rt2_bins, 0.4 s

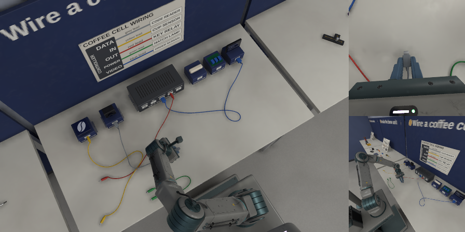R 443 137 42, 2 -41 -91, -100 -6 0, 17. Base. Camera 122 313 1441, 32 -17 -93, -49 -87 -1

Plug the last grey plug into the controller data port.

0 172 133 153 128 127 225 235 128 128 128
